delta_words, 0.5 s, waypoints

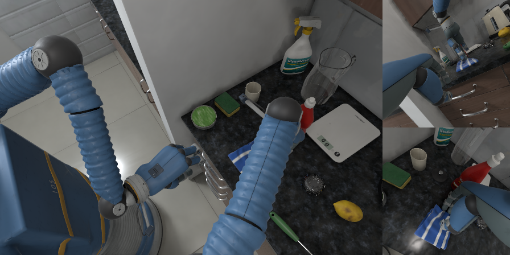R 179 826 345, -32 92 -22, 76 39 52, 37, tips 27 43 197, 42 106 199, 11 106 199, -18 64 108. L -79 841 300, 38 85 37, -62 53 -58, 34, tips 26 -45 198, 42 -105 200, 11 -104 199, -19 -64 106. Camera 865, -9 87 48, 99 10 0

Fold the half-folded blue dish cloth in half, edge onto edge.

R right 1 up 8 tipaway 0 close 2t499501501i500499500m500499500r500501499 L right 0t500501500r500499500
